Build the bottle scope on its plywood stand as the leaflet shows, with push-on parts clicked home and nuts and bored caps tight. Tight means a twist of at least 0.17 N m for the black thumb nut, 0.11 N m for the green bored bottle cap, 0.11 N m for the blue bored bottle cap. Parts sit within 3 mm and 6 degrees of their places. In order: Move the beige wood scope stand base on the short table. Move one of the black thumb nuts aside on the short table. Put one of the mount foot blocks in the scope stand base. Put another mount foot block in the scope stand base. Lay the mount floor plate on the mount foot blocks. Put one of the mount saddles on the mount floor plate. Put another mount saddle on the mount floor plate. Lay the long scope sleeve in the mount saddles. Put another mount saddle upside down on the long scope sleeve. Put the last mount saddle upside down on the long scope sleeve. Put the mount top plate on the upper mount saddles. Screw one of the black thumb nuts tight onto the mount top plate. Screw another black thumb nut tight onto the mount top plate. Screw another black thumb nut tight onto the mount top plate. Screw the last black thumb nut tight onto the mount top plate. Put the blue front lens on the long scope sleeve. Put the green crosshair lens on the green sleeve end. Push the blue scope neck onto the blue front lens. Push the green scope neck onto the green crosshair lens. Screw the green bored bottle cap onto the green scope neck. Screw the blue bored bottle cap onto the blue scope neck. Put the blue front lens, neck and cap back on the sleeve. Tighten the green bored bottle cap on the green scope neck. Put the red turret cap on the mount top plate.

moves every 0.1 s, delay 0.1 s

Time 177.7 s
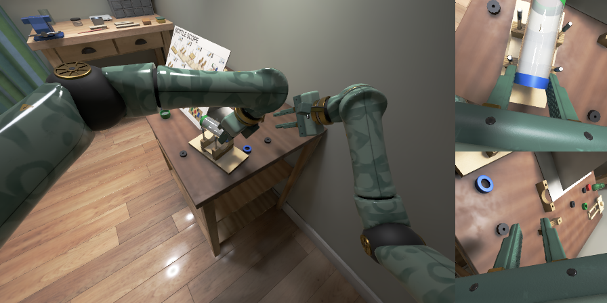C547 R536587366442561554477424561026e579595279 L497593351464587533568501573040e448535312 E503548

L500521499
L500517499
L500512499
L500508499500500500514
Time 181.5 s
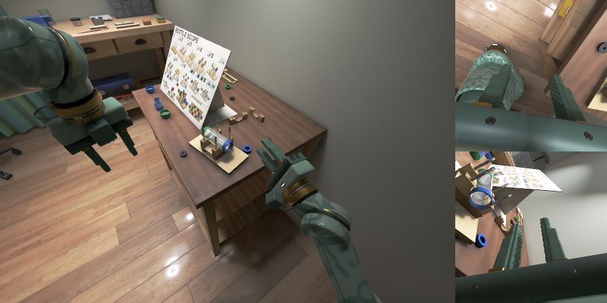C547 R520581334455491589520402501026e568617225 L437579318500600500568500573052e375534282 E503548

Re533493513
Re532491515
R500499500501499500500e530489516
Re530487517
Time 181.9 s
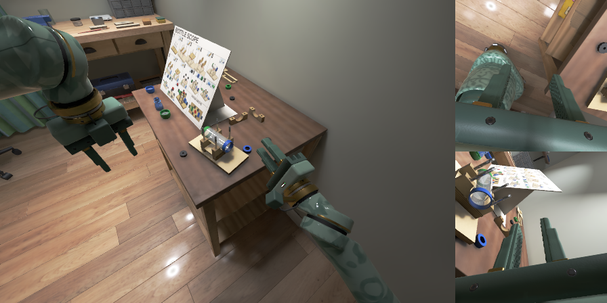C547 R520581334455491589520402500026e586613232 L437578318500600500568500573052e375534282 E503548

R500500499e530485518
Re529483520
Re529480523
Re528477526
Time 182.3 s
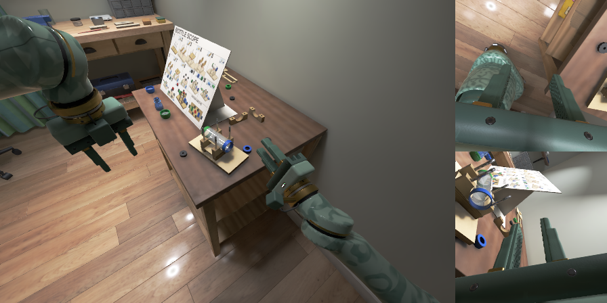C547 R520581334454490589520402500026e596608238 L437578318500600500568500573052e375534282 E503548

Re527474528
Re525470529
Re520470528
Re511481518
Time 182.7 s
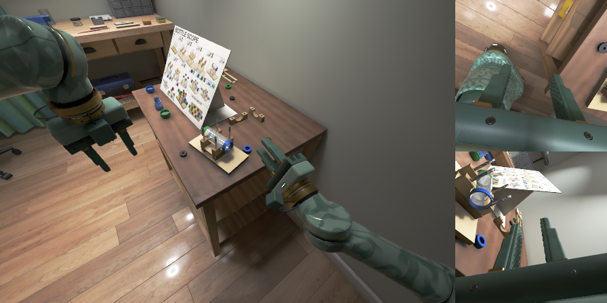C547 R520581334455490589520402499026e609594253 L437578318500600500568500573052e375534282 E503548

R500500500
hold
hold
R498502495502501502500
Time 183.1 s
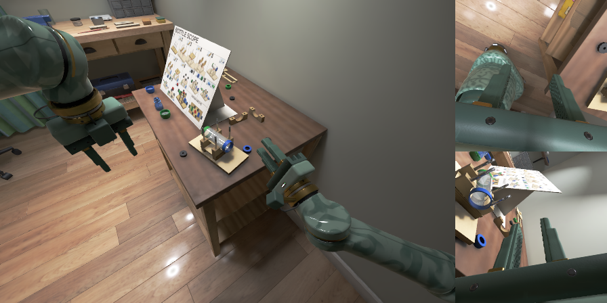C547 R520581334454490588520402500026e610592254 L437578318500600500568500573052e375534282 E503548

R495506489506503504500
R491511479512506507500e477529475
R488515471517508509500e469533469
R486517466521510511500e463532470
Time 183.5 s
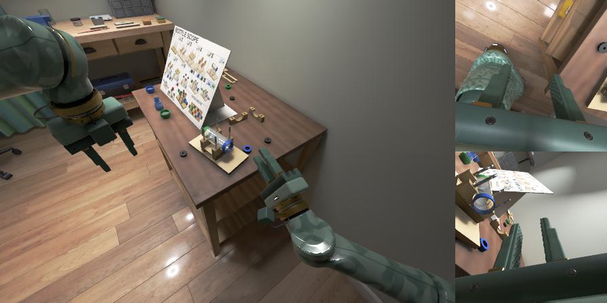C547 R517585328462476589527405486026e605599248 L437578318500600500568500573052e375534282 E503548

R486517464523511513500e458529478
R486516462525511514500e454525484
R486517461525511514500
R486518461523510513500
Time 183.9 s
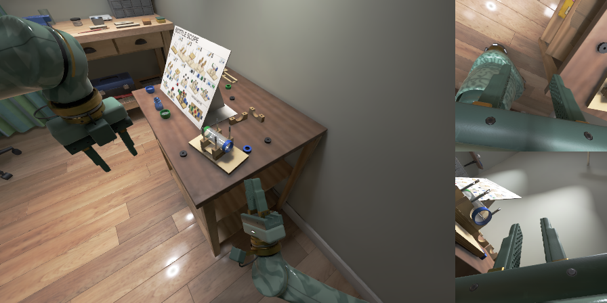C547 R512592312484441579539423450026e588612238 L437578318500600500568500573052e375534282 E503548

R487517463520508511500
R490513472515506508500
R493508483509504505500
R497504492504502502500
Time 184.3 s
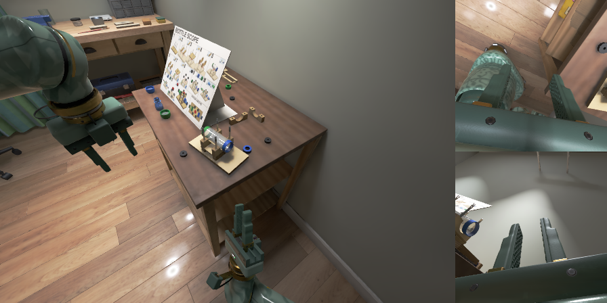C547 R506599298502421561542446427026e565618232 L437578318500600500568500573052e375534282 E503548

hold
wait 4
R501500500
hold
hold
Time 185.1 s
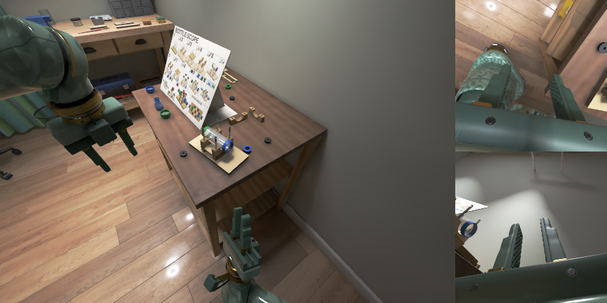C547 R506600297503420560542446427026e565618232 L437578318500600500568500573052e375534282 E503548

hold
R501498500 L500498500
R501494500e499495500 L500494499e500496499
R500489499e498489499 L500489499e501491497
R500484498501500501500e497484498 L500483498501500500500e502485496
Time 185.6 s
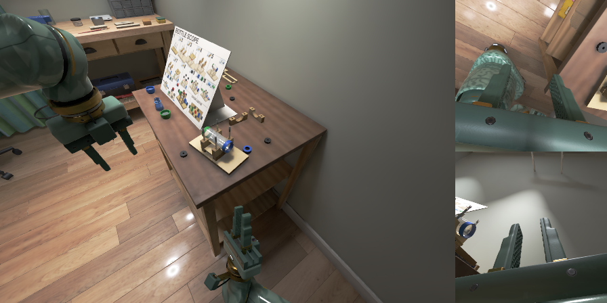C547 R506599298503420560541446426026e565618233 L437578319500600500568500573052e375534282 E503548

R500480499e497481498 L500479499e502481495
R500475500e499479498 L500475500e503477495
R500473500e501478498 L500474499e503476496
R500477499e500479497 L500477499e503478496
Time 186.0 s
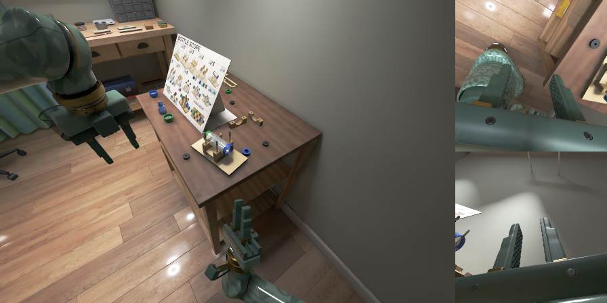C547 R507598302503420559542447426026e564619237 L437577323500600501568499574052e376535285 E503548

R500480499e499479497 L500479499e502479496
R500480500e498479497 L500480499e502480496
R500478500e498478497 L500479500e503479496
R500479499e498478498 L500478500e503478496
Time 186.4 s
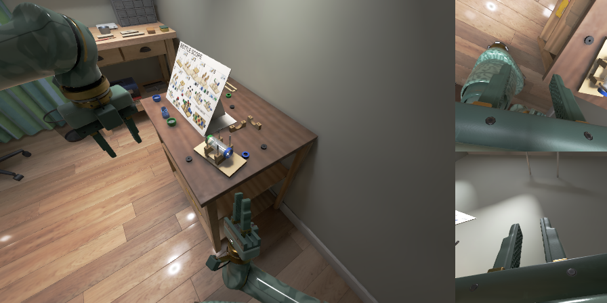C547 R507598307503419559542447426026e564619240 L437577327500600500568500573052e378534287 E503548

R500479499e499478498 L501478500e503478496
R500479500e498479498 L500480500e502479496
R500479500e498479497 L500480499e502480496
R500480500e498479497 L500480499e502480496
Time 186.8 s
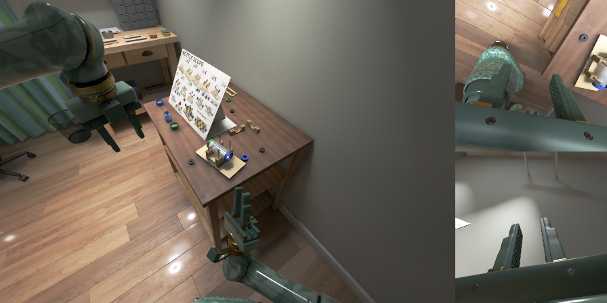C547 R507598311503420559542447426026e564619243 L438577331500600500568500573052e379534290 E503548

R500480500e498479498 L500480500e502479497
R500480500e499479498 L500479500e502479497
R500480499e499479498 L500480500e502480497
R500480499e499479498 L500480500e502480497
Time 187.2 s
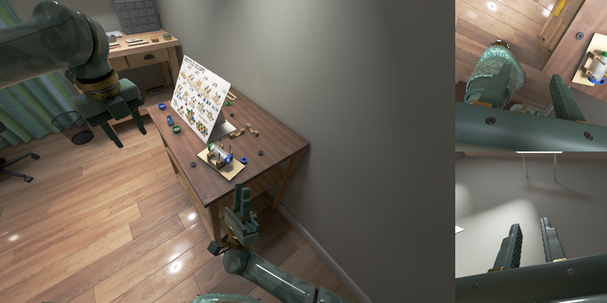C547 R507598314503420559542447426026e563618246 L438577335500600500568500573052e380534292 E503548

R500481500e498479497 L500481499e502481497
R501481500e498479497 L501480499e502480498
R501480500e499479498 L501479500e503479498
R500480500e499479498 L500480500e503480498
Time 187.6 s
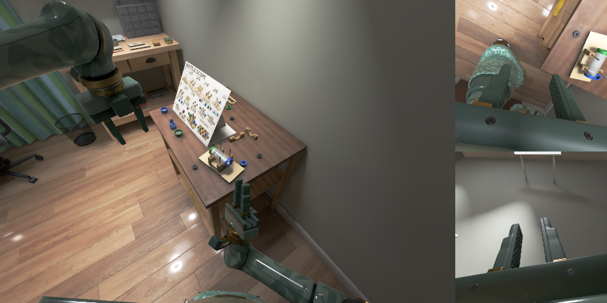C547 R508599318503419559542447426026e562617248 L438577338500600500568500573052e382533294 E503548

R500482500e498480498 L500483500e502481498
R500485500e497480498 L500485500e502483498
R500490500499500500500e496483498 L500490500e502487499
R500495500e498491498 L500495500499500500500
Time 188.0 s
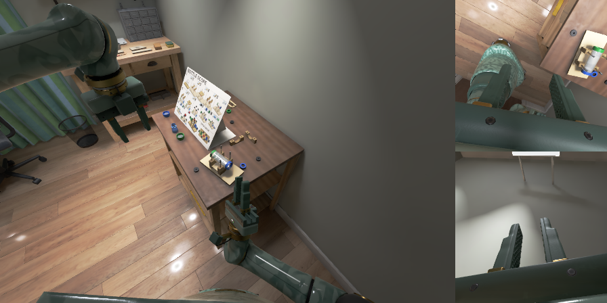C547 R508601320503420560542447426026e561617250 L438580341500600500568500573052e383534295 E503548

hold
hold
L500499500
R500499499
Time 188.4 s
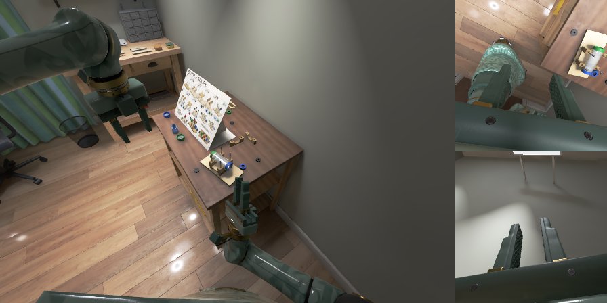C547 R508601320503420560542447427026e561617250 L438580341500600500568500573052e383534295 E503548

hold
B500499499
B503498498
B506497496
B508495493
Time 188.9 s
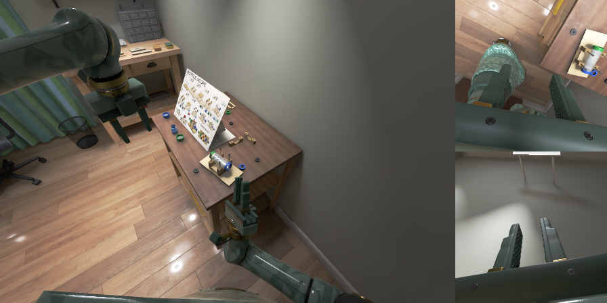C547 R508601321503420560542447427026e561617250 L438580341500600500568500573052e383534296 E503548

B511493491
B514492490
B516491488
B518489486
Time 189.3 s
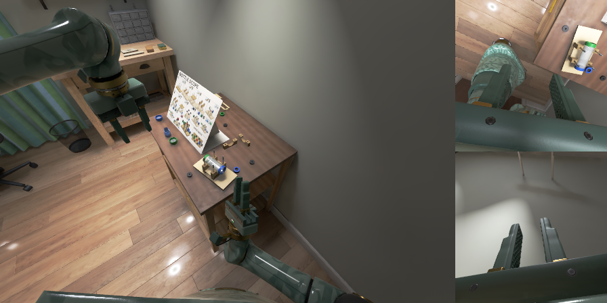C547 R507601320503420560542447427026e560617249 L438580341500600500568500573052e382534294 E503548

B520487485
B523486483
B524486481
B526485480
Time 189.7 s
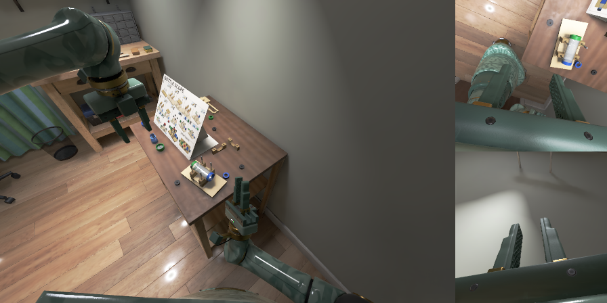C547 R507601320503420560542447427026e561617250 L438580341500600500568500573052e383534295 E503548

B528483479
B528482479
B529482478
B531482477
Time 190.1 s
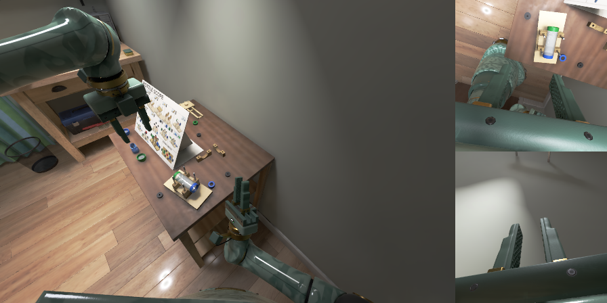C547 R507601320503420560542447427026e561617250 L438580341500600500568500573052e383534296 E503548

B531481476
B531481476
B531481476
B531481476
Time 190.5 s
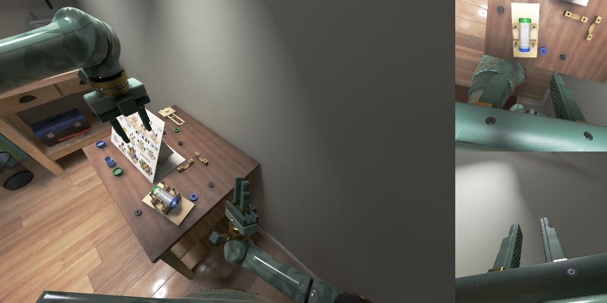C547 R507601320503420560542447427026e560617248 L438580341500600500568500573052e381534293 E503548

B531481477
B530482478
B529482478
B528483478
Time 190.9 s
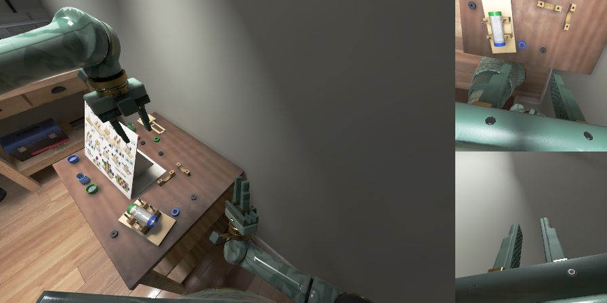C547 R508601320503420560542446427026e561617249 L438580341500600499568500573052e383534295 E503548

B527484479
B525485481
B523486483
B522487484
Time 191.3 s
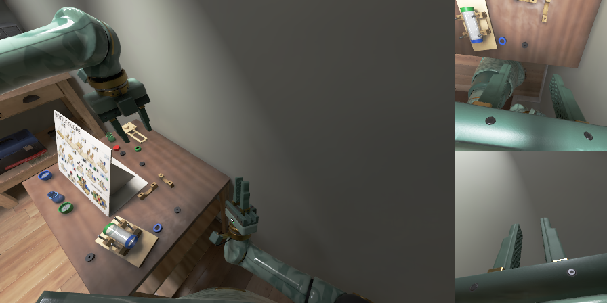C547 R508601320503420560542446427026e560617249 L438580341500600499568500573052e382534293 E503548

B519488485
B517489487
B515491489
B512493490
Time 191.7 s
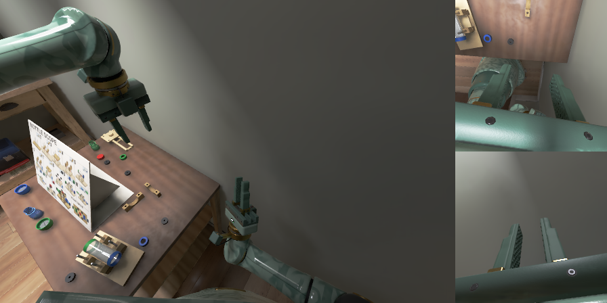C547 R507601320503420560542447427026e560617249 L438580341500600500568500573052e382534294 E503548

B510494492
B507496495
B505498497
hold
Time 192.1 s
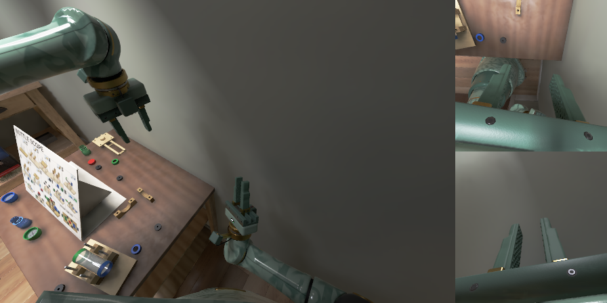C547 R507601320503420560542447427026e561617250 L438580341500600500568500573052e383534295 E503548

hold
hold
hold
hold
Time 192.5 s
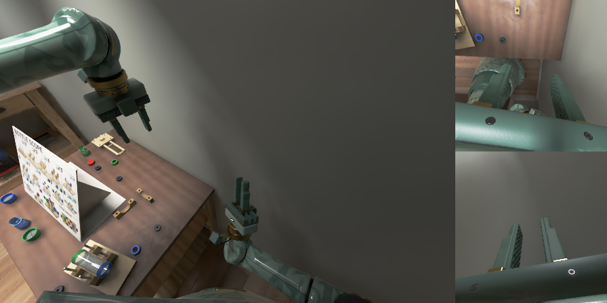C547 R507601320503420560542447427026e561617250 L438580341500600500568500573052e383534296 E503548

hold
hold
L496508498501500502500
L492518496503499505500
L484533494506498508500
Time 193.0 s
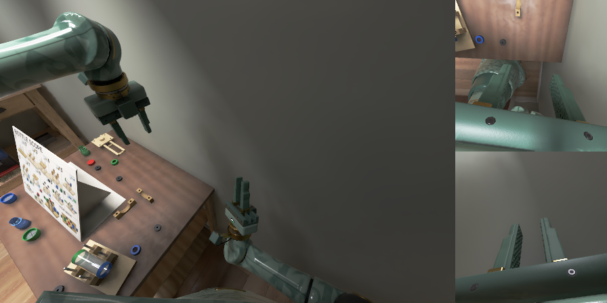C547 R507601320503420560542447427026e561617250 L436584340496600502568501574052e382536295 E503548

L478546491509497512513
L475553490510497514500
L474554490511497515540
L474552490512497516537
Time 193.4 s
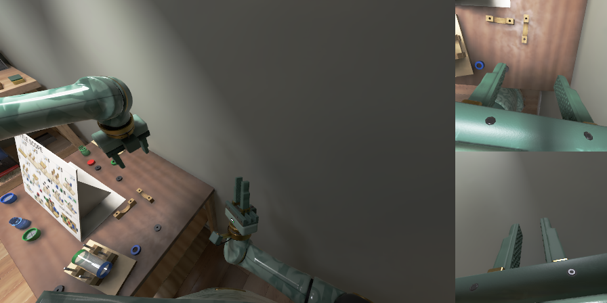C547 R508601320503420560542447427026e561617250 L426606337476596515564503577093e378546290 E503548

L475551490512497517511
L474552490513496517500
L473553490514496517500
L473554489514497517500
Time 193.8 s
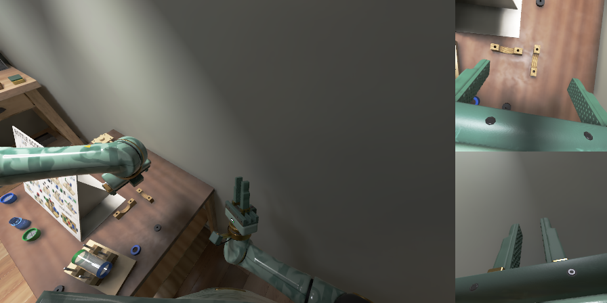C547 R508601320503420560542447427026e561617250 L416626333455585528559504581104e378555288 E503548

L474554488514498516500
L476552489513498514500
L477548489511498513500
L483536492508499510500e514524500
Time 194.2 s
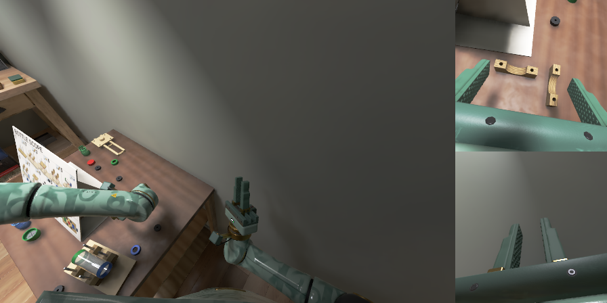C547 R508601320503420560542446427026e561617250 L405650328437565541555501583104e382570287 E503548

L489522495505500506500e511514501
L495510498
hold
L500500499
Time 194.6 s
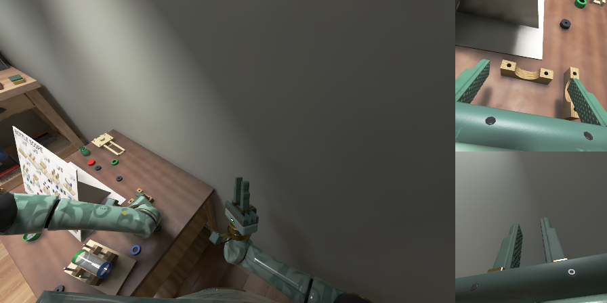C547 R508601320503420560542447427026e561617250 L401658326432558545555500584104e387577287 E503548

hold
L499500500
L497505502
L494511503
L492515504
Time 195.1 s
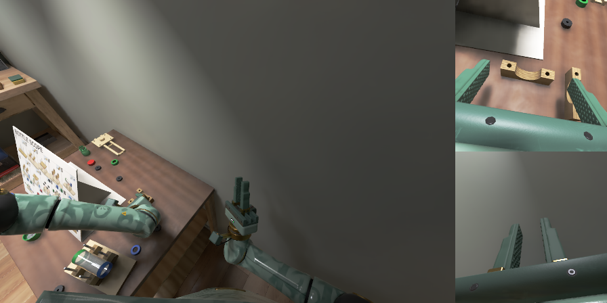C547 R508601320503420560542447427026e561617250 L399661327432558545555500584104e388578287 E503548

L492518505500501500500
L493516504
L494513503
L495510503
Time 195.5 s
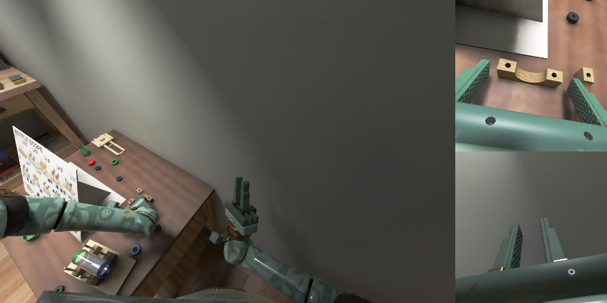C547 R508601320503420560542447427026e561617250 L396667329432557545555500583104e389580287 E503548

L496508502
L498504501
hold
hold
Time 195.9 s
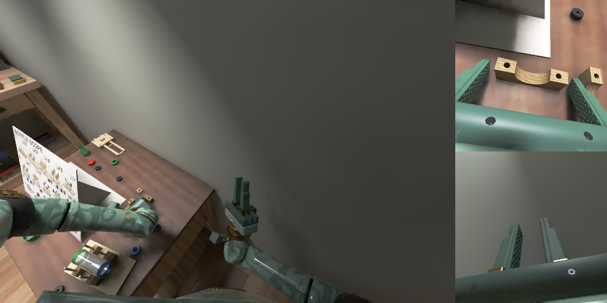C547 R508601320503420560542447427026e561617250 L395670329432558545556500583104e391581287 E503548

L500500500500500500460
L500500500500500500460
L500499499500500500460
L500499499500500500490
L500499500500500500490
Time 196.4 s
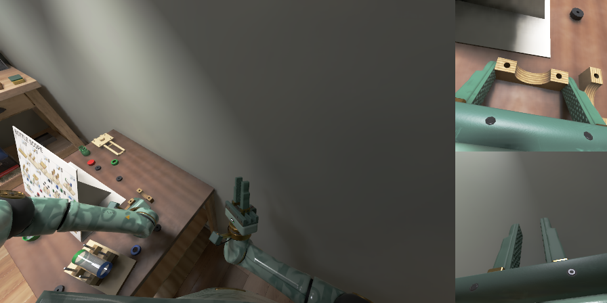C547 R508601320503420560542447427026e561617250 L395670329432558545556500583085e391581287 E503548

L500495500500500500490
L500489500
L500481500
L500476500
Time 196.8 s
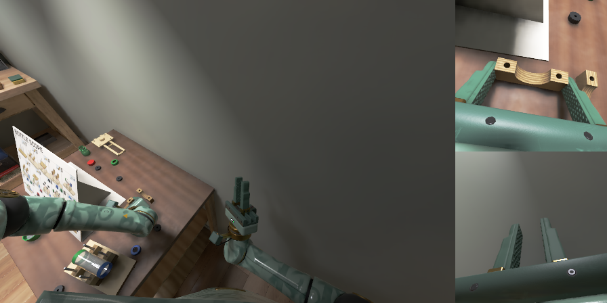C547 R508601320503420560542447427026e561617250 L395666329432558545556500583085e388579287 E503548

L500479499e491488500
L500486500
L500493500
L500497500
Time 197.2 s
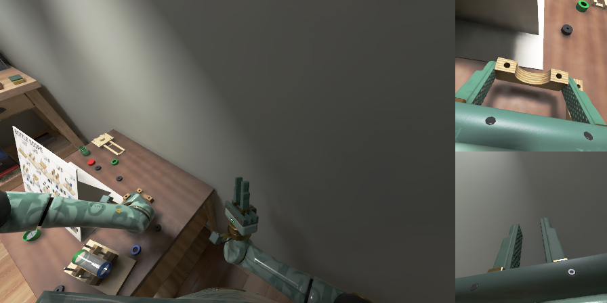C547 R507601320503420560542447427026e561617250 L395659329432558545556500583085e385575287 E503548

hold
hold
L503498497498500497500
L508495493495500493500
L514491487491500486500
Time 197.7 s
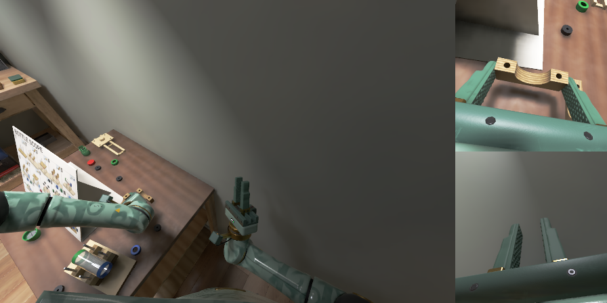C547 R508601320503420560542447427026e561617250 L396658328434561544556500583085e383573286 E503548

L520488482487500479500
L525488478484500475500
L527491476482500473500
L528496477481500472500
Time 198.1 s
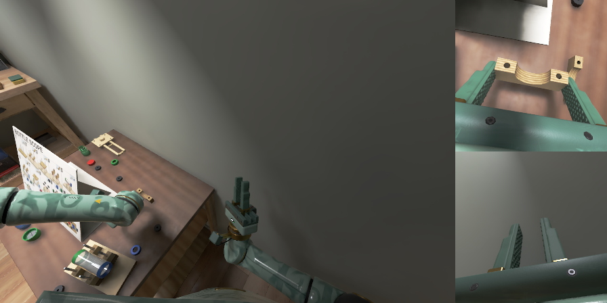C547 R508601320503420560542447427026e561617250 L403654322453582532556500583085e376565282 E503548

L528500477482500472500
L528501477482500472500
L528502477481500471500
L528507477481500471500
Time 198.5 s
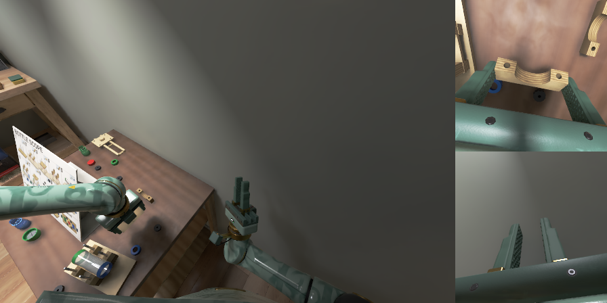C547 R508601320503420560542447427026e561617250 L415654311491599506555500583085e370558275 E503548

L529513477482500472500
L527517478483500474500
L524517480485500476500
L518513486489500482500
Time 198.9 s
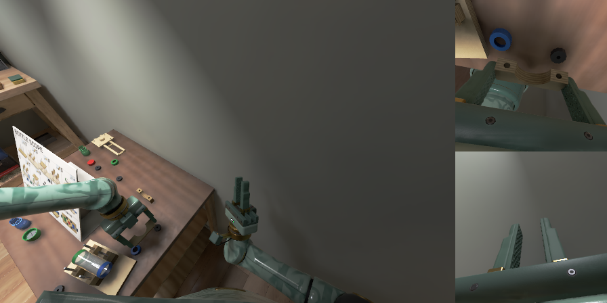C547 R508601320503420560542447427026e561617250 L428659301531593479555500583085e370561275 E503548

L511508492494499489500
L505504496497499495500
L501501498
hold
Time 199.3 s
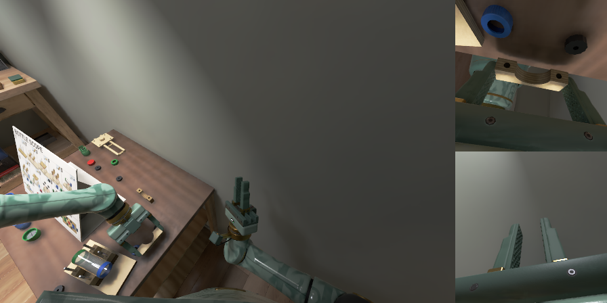C547 R508601320503420560542447427026e561617250 L433663297548582469555499584085e373566275 E503548

hold
hold
Le499504496
Le499510490
Le499513486
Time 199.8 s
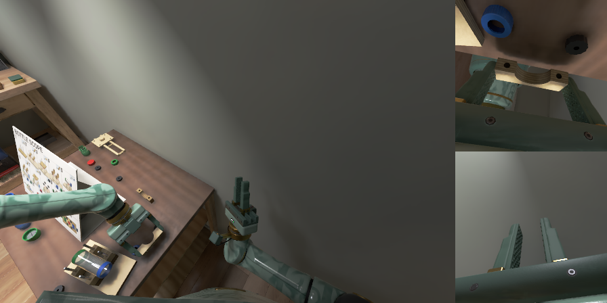C547 R508601320503420560542447427026e561617250 L433662297548582469555500584085e372568273 E503548

Le499514485
Le500515485
Le501516485
Le502516485
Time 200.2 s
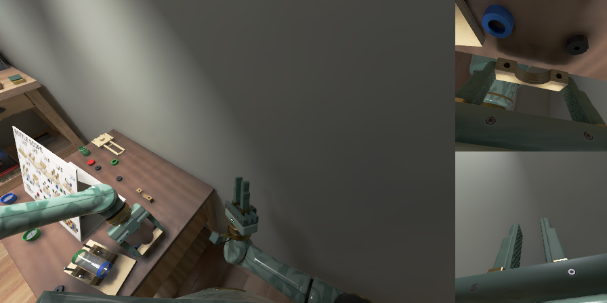C547 R508601320503420560542447427026e561617250 L433663297548582469555500584085e372573268 E503548

Le504517485
Le505517484
Le506518484
Le508520484
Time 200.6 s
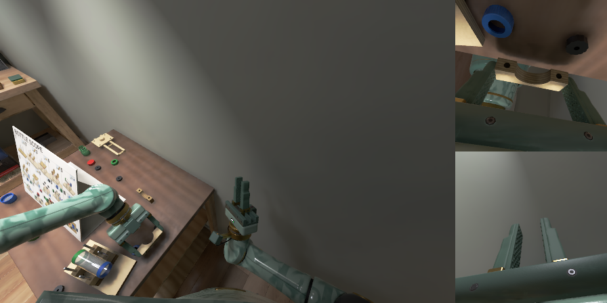C547 R508601320503420560542447427026e561617250 L433663297548582469555500584085e374582260 E503548

L500500500e510521483
Le513522483
Le515523483
Le518524484
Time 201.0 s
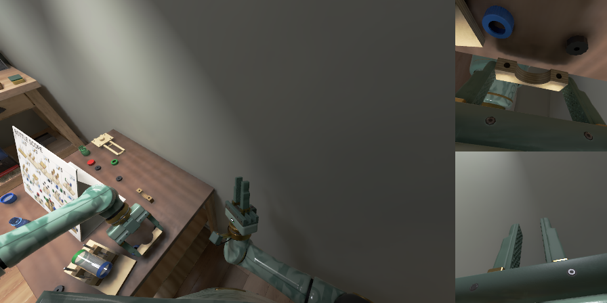C547 R508601320503420560542447427026e561617250 L433663297548582469555499584085e380591252 E503548

Le521525485
Le523523486
Le516515492
hold
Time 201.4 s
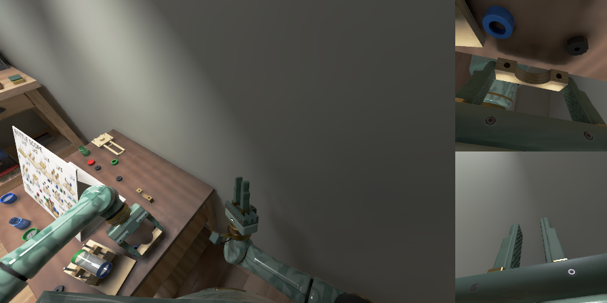C547 R508601320503420560542447427026e561617250 L433663297548582469555499584085e387599247 E503548

L500500500
hold
hold
L501505500
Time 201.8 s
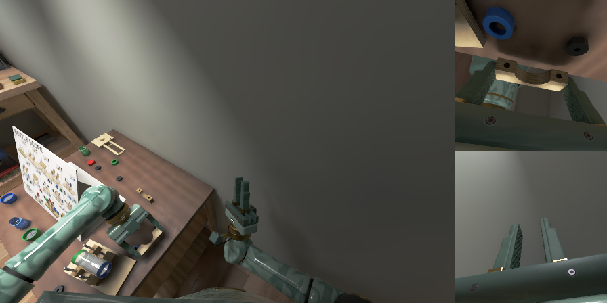C547 R508601320503420560542447427026e561617250 L433663297548582469555499584085e388600246 E503548

L501511500
L500515500
L500516500
L500513500
